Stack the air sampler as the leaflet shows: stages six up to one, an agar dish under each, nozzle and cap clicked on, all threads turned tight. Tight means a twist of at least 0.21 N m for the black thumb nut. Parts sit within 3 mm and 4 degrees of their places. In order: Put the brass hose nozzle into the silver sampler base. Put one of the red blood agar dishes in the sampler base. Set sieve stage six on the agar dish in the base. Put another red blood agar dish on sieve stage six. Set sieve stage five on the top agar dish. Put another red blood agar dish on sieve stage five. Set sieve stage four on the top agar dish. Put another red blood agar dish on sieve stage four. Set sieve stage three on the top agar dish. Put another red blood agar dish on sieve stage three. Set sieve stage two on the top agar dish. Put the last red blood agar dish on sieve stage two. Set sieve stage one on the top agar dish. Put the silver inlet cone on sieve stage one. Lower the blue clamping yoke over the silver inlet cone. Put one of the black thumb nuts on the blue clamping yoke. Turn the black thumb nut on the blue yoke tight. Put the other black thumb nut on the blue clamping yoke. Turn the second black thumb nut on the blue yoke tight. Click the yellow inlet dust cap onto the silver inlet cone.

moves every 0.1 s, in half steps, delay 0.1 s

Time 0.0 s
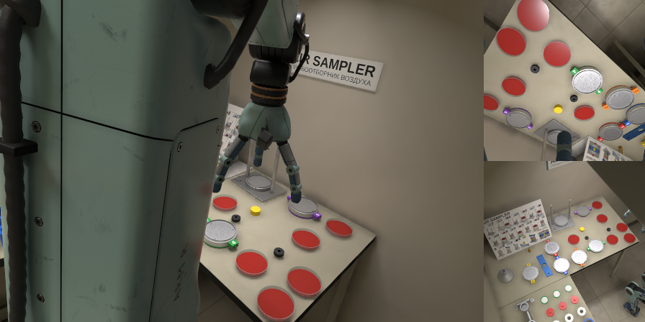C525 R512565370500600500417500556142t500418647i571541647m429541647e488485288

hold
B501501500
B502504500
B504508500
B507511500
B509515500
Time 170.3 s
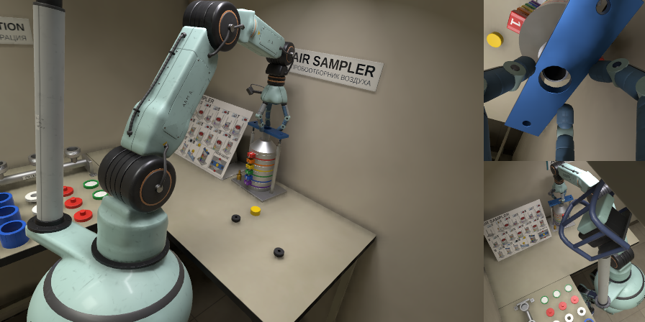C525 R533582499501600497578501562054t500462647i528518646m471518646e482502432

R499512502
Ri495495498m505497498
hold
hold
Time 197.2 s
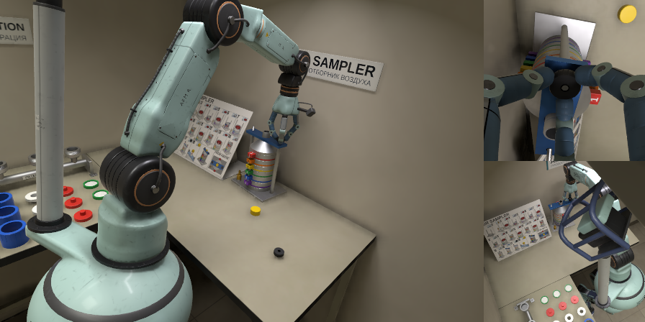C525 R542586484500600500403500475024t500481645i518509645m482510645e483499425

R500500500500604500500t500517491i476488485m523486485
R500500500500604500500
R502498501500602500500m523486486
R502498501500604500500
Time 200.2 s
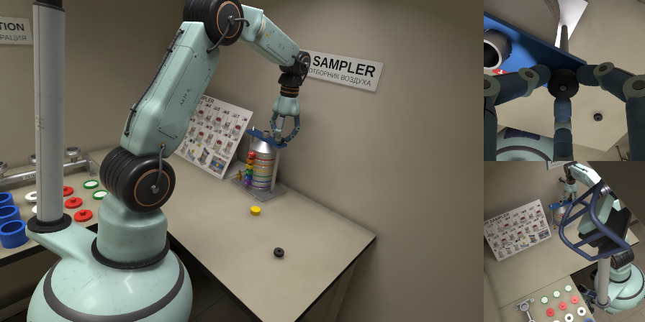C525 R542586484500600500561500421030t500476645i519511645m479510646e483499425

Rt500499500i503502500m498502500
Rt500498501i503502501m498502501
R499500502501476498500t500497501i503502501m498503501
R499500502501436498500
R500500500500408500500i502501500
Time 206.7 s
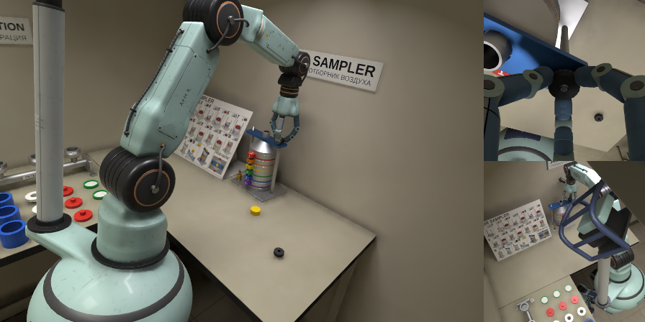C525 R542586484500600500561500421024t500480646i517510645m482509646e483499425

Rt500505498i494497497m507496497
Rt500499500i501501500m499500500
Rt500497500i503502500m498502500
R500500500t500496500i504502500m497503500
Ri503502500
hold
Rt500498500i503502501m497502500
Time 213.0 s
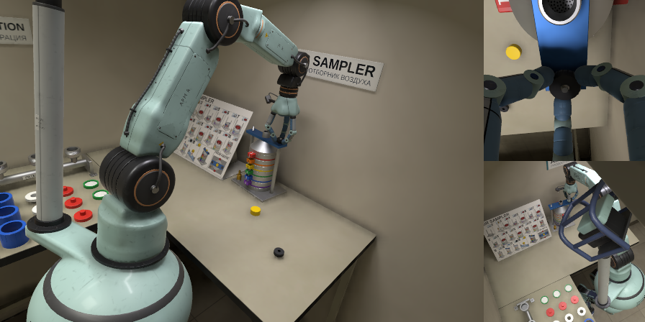C525 R541586484500600500600500502023t500481646i517510645m481508645e483499425

R503500499500602500500m525489485
R503500499500602500500
R503500499500596500500
R503500499500560500500i477488486
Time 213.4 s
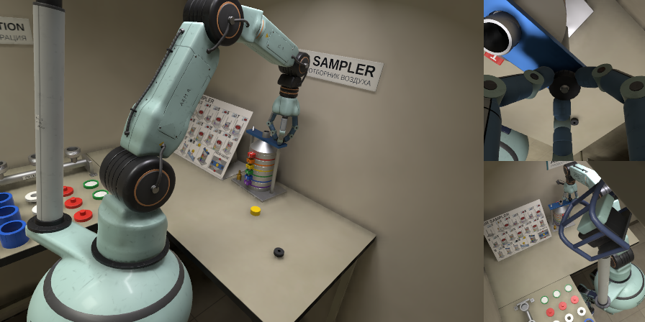C525 R541587484500600500574500433023t500481646i516510645m481508645e483499425

R503500499500522500500
hold
Rm526490485
Rt500514493i482491490m520492489
Rt500505498i494497497m507497497
Rt500499500i501500500m499500500
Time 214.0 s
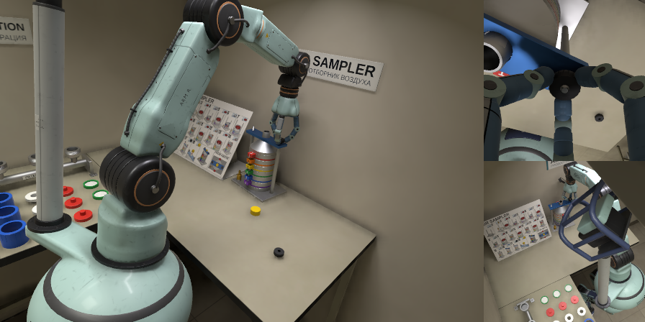C525 R541587484500600500561500420024t500481646i517510645m481509646e483499425

Rt500497500i503502500m497501500
R501500498t500495500i504503500m496502500
R501500498t500494500i506504500m496504500
Rt500494501i505503501
hold
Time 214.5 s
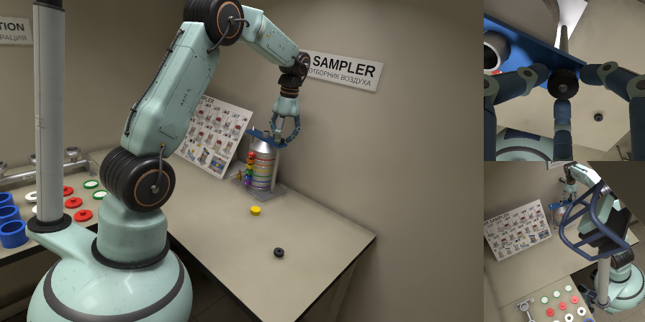C525 R542586484500600500561500421036t500474646i522513646m476512646e483499425

R500500500500492500500m500502501
R500500500500458500500
R500500500500420500500
R500500500501400498500i501500500
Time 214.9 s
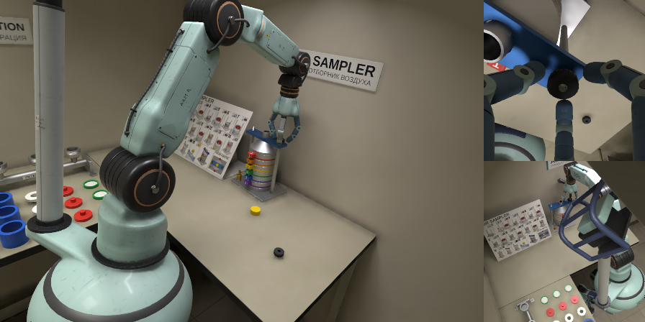C525 R542586484500600500576500436041t500471647i524514646m475514647e483499425

R500500500501396498500
R500500500500398500500
R500500500500398500500
R500500500500398500500
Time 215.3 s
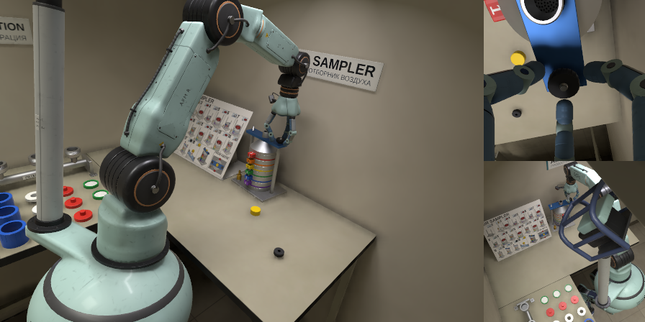C525 R542586484500600500600500507041t500471647i525514646m476514647e483499425

R500498500500396500500
R500500500500398500500
R500500500500396500500
R500500500500396500500
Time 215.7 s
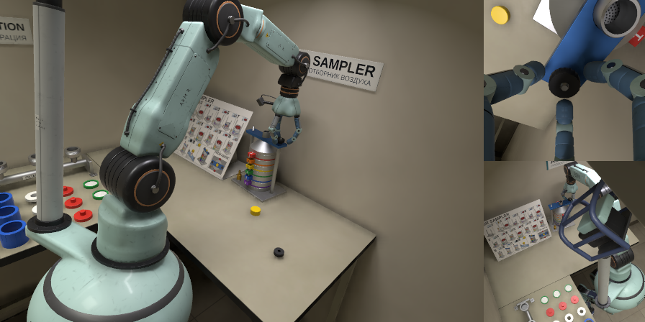C525 R542586484500600500567500575041t500471647i525514646m476514647e483499425

R500500500500398500500
R500500500500396500500
R500500500501396498500
R500500500501396498500
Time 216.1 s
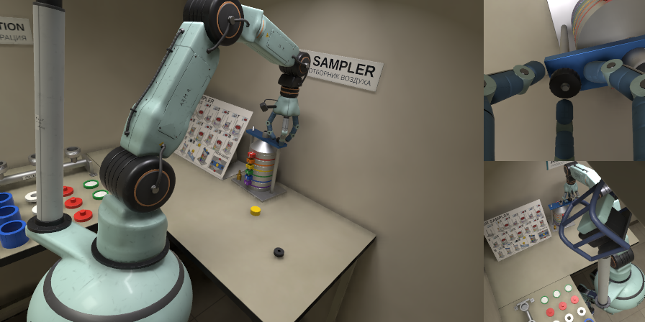C525 R542586484500600500506500600041t500471647i525514646m476514647e483499425

R500500500498398499500
R499500502498398499500
R499500502500398500500
R500498500500398500500
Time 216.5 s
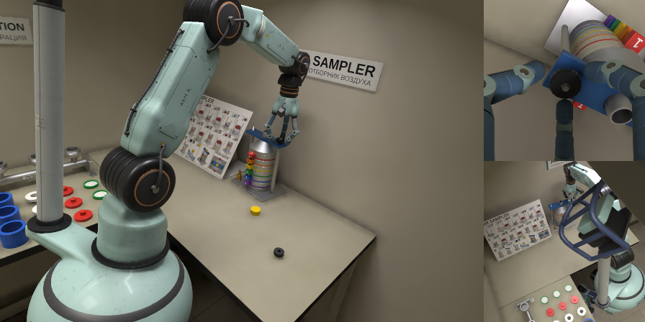C525 R542586484500600500427500569041t500471647i525514646m476514647e483499425

R501498498500396500500
R500500500500398500500
R500500500500398500500
R500500500500398500500
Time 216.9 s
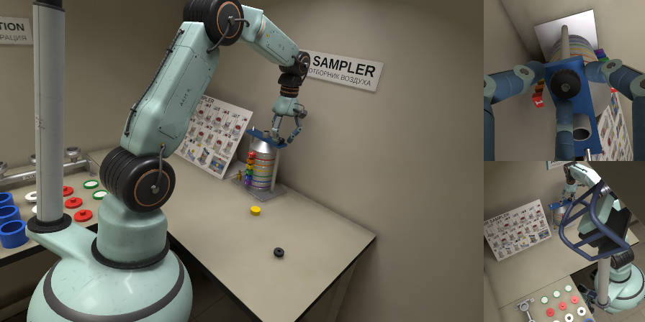C525 R542586484500600500400500498041t500471647i525514646m476514647e483499425

R500500500500404500500
R500500500500438500500
hold
hold
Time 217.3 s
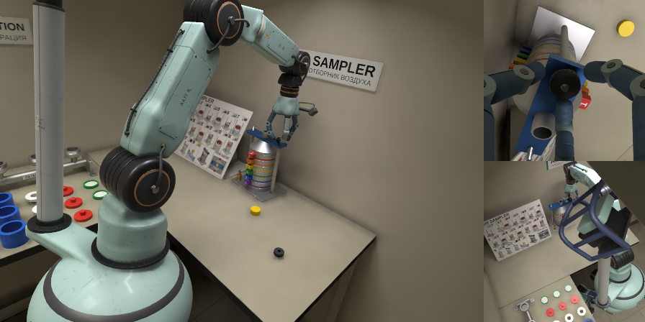C525 R542586484500600500416500446041t500471647i525514646m476514647e483499425

Rt500507500i495497501m506496500
Rt500513500i490494501m510494500
Ri490494500
Rt500506498i493496497m508495497
